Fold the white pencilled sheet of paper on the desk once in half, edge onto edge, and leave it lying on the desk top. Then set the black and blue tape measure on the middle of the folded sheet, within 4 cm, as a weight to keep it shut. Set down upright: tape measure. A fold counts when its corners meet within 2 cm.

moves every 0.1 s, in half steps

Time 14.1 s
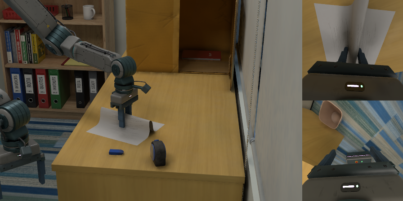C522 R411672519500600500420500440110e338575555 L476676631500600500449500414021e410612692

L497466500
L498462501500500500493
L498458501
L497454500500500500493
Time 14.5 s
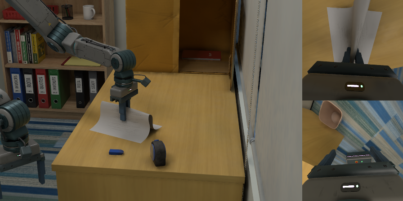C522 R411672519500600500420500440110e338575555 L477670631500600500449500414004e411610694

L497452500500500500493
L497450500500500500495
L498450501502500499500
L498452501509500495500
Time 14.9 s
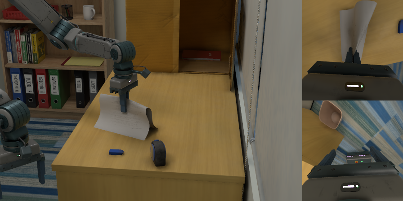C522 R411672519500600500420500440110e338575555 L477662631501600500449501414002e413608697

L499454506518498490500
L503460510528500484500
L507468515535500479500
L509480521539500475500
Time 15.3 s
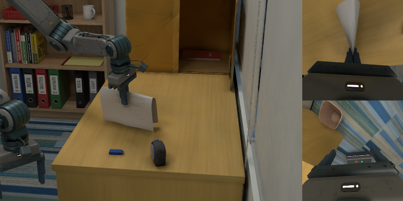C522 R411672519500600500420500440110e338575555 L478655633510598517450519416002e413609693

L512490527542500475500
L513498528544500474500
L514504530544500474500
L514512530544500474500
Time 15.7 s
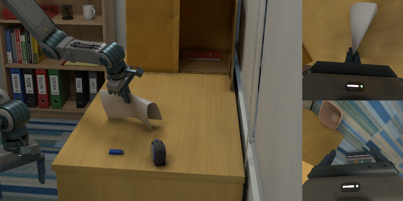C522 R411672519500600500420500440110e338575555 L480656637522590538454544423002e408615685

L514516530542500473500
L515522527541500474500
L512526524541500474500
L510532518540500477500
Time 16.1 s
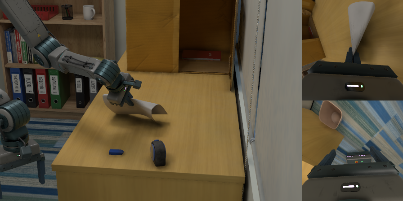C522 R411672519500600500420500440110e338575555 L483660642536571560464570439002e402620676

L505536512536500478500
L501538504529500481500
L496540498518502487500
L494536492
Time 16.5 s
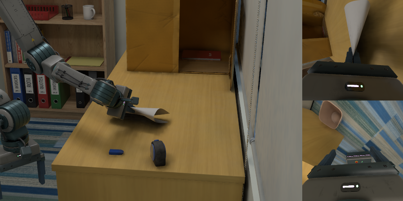C522 R411672519500600500420500440110e338575555 L484667643542557571471582451002e397623668

L492530494
L492522494498500501518
L495512497
L496504498494500502538
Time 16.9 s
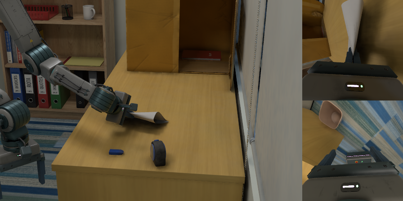C522 R411672519500600500420500440110e338575555 L483672642542557571471582451003e395624665

L497496500490500506500
L497492500481500511540
L496490498472500516526
L495490494465500521523
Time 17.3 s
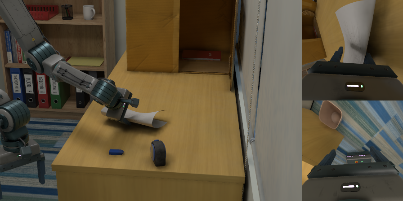C522 R411672519500600500420500440110e338575555 L483671641538568563465573441070e397623669

L495492494462500524500
L492496491461500525510
L491498489460500523500
L490500488460500523508
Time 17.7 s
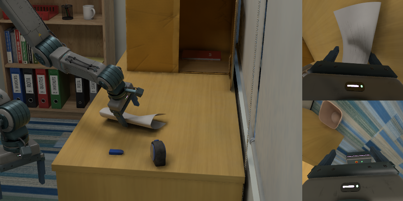C522 R411672519500600500420500440110e338575555 L482671640527585545456552427094e402619679

L490502488460500523500
L492502491460500523506
L494502492460500523500
L493500495460500523504
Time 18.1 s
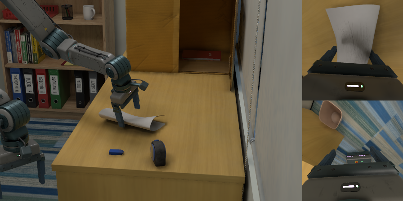C522 R411672519500600500420500440110e338575555 L481672638514596523451527417104e408615688

L493498495461500525500
L495496497461500525500
L496494495460500523500
L497494500460500523500
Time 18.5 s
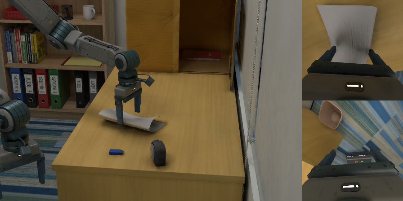C522 R411672519500600500420500440110e338575555 L480672637501600503449503414104e412608697

L498492501463500521500
L501492504470500517500
hold
hold
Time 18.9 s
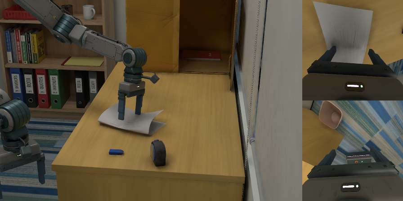C522 R411672519500600500420500440110e338575555 L481671638490598484450481416104e416603703

hold
hold
hold
hold
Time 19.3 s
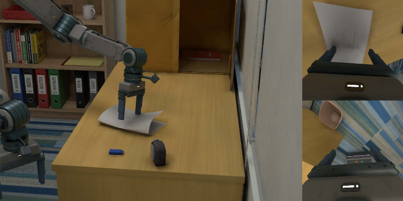C522 R411672519500600500420500440110e338575555 L480671638490598484450481416104e416603703

L503496497494486502500
L510494494490470506504
L519494492487452506500
L525494492488442505506
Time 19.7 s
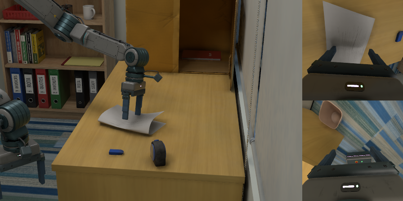C522 R411672519500600500420500440110e338575555 L483671637491597476467475409105e416602704

L528496493491438502500
L527498495494438499500
L524500498500446500500
L520504499506458498500
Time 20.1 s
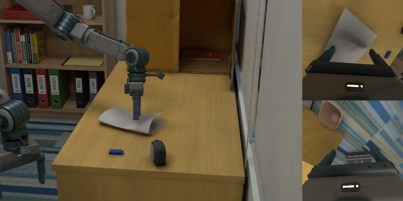C522 R411672519500600500420500440110e338575555 L488671636500596473501473404110e416602705

L512512498516474500500
L506522498526486499500
L500528497533494501500
L499528496534498503500
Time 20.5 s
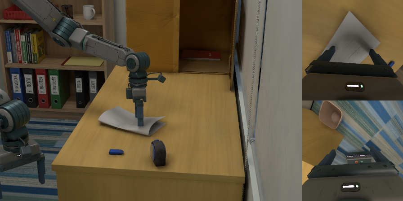C522 R411672519500600500420500440110e338575555 L489676635501599487510487401110e416605697

L497524497528500503500
L497520500523500502500
L497512503516500500500
L497508503
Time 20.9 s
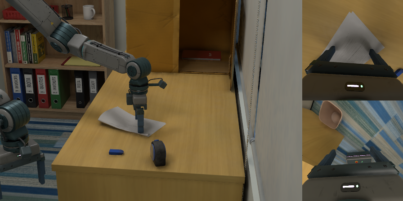C522 R411672519500600500420500440110e338575555 L489679635500600500510500400110e416609687

hold
L496502501
L498492501492500499500
L496480501483502498500
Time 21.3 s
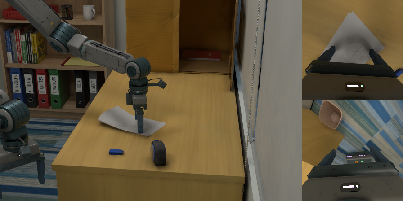C522 R411672519500600500420500440110e338575555 L489679635500600498510498400110e416609687

L491468502473510499500
L484462503470522499500
L477464504472540500500
L470472504477552501500
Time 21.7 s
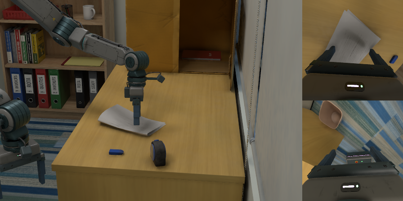C522 R411672519500600500420500440110e338575555 L487674636499598482494482402110e416605698

L467482507481564503500
L464488510487570503500
L466490515490574503500
L466492518493574504500
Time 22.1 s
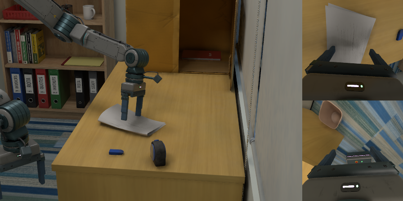C522 R411672519500600500420500440110e338575555 L481672637488597477456474414110e416602704

L467492523495574504500
L468492524497574503500
L472492526498572501500
L476496525500566500500
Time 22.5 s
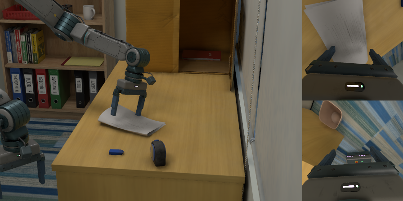C522 R411672519500600500420500440110e338576555 L476671641478596482424472442110e417602704

L482500523503554497500
L487504519505542493500
L491512511508526485500
L492520506510514478500
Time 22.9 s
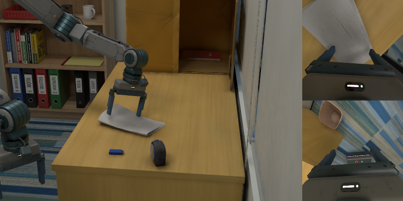C522 R411672519500600500420500440110e338576555 L475673644480597491411478461110e416602704

L493526501513506471500
L493528501513502468500
L496524498511500473500
L497520500508500478500
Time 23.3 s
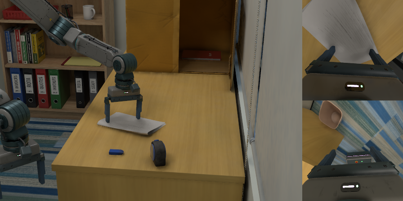C522 R411672519500600500420500440110e338576555 L474678644496600498408496461110e410606706

L497514500504500486500
L498508501504500492500
hold
hold
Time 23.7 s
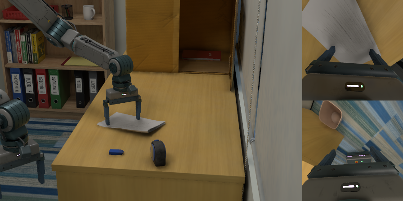C522 R411672519500600500420500440110e338575555 L474679644501600500408501461110e408608705

hold
hold
L499478498499500498497
L501450492497500497493
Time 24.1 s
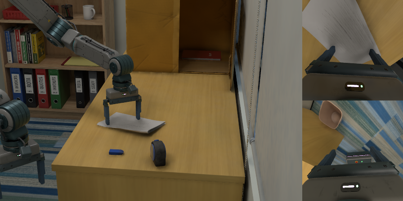C522 R411672519500600500420500440110e338576555 L474678644500600500408500461110e409608706

L510418471491504495500
L520400449482506494485
L531402419474510493500
L540414399470514492495
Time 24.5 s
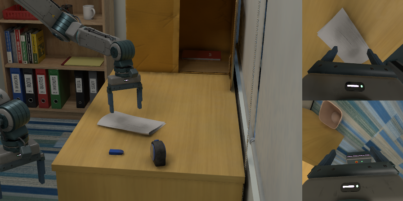C522 R411672519500600500420500440110e338575555 L478662634504599489406500465090e414603708

L548438379467514491500
L554458371467514491495
L555476366470512492500
L556484364471512490497
